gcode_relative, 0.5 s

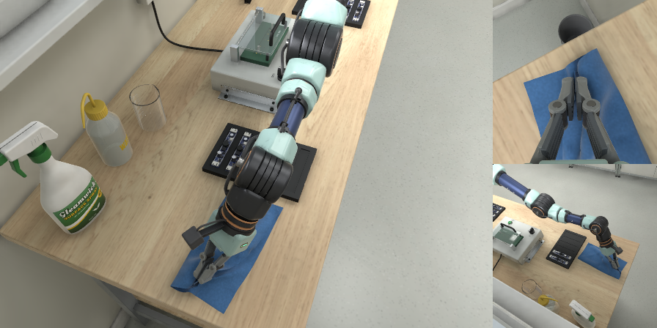R 631 -375 35, 35 -49 -80, -80 -59 1, 2. Base. Camera 875 -313 703, -59 4 -81, 9 100 -1

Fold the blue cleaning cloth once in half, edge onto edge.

G91 G1 X1.9 Y1.1 Z4.0 A0.0 B0.0 C1.5 S4.6
